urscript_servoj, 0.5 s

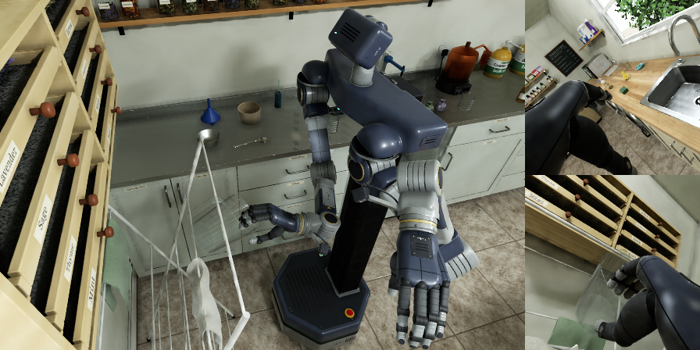R joints -83 45 19 53 -119 -75 99, 447 252 299, 94 -1 -34, 33 -21 92, 47, tips 15 14 124, 22 77 125, 5 74 125, -13 76 122, -27 76 110. L joints 101 79 -30 108 42 -104 29, 270 620 477, 20 37 -90, -43 -80 -43, 96, tips 15 12 123, 21 -106 124, 4 -106 125, -13 -107 122, -28 -104 102. Torso joints 691. Camera 562 807 1024, -20 -71 -67, -96 27 0
servoj([-1.4547, 0.7923, 0.3393, 0.9323, -2.0799, -1.3031, 1.7264]) # right
rq_move(131) # right
set_thumb([0.015, 0.014, 0.124]) # right
set_index([0.022, 0.077, 0.125]) # right
set_middle([0.005, 0.074, 0.125]) # right
set_ring([-0.013, 0.076, 0.122]) # right
set_little([-0.027, 0.076, 0.110]) # right
servoj([1.7609, 1.3849, -0.5249, 1.8888, 0.7321, -1.8155, 0.5044]) # left
rq_move(0) # left
set_thumb([0.015, 0.012, 0.123]) # left
set_index([0.021, -0.106, 0.124]) # left
set_middle([0.004, -0.106, 0.125]) # left
set_ring([-0.013, -0.107, 0.122]) # left
set_little([-0.028, -0.104, 0.102]) # left
set_torso([0.691])

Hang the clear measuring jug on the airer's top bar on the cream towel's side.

servoj([-1.4779, 0.7867, 0.3358, 0.9555, -2.0732, -1.3180, 1.7029]) # right
rq_move(117) # right
set_thumb([0.015, 0.013, 0.124]) # right
set_index([0.021, 0.080, 0.125]) # right
set_middle([0.005, 0.080, 0.125]) # right
set_ring([-0.013, 0.081, 0.122]) # right
set_little([-0.028, 0.083, 0.110]) # right
servoj([1.7616, 1.3849, -0.5241, 1.8891, 0.7328, -1.8157, 0.5040]) # left
